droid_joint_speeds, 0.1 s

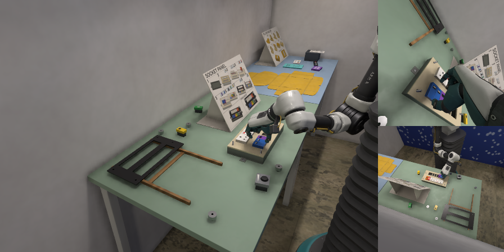R joints 0 10 111 -32 -102 43, 335 -386 78, -29 -17 -94, 53 -85 -1, 32, tips 15 14 124, 15 79 125, 6 44 74, -10 40 66, -21 39 60. Torso joints 372. Base. Camera 912 252 599, -35 -80 -48, -91 42 -4

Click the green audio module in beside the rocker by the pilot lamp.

[-0.04, 0.29, 0.36, 0.42, -0.16, 0.20, 0.72, 0.000, -0.035, 0.004, 0.000, 0.036, 0.004, 0.000, 0.000, 0.000, 0.000, 0.000, 0.000, 0.000, 0.000, 0.000, 0.000, 0.000, 0.000, 0.00]
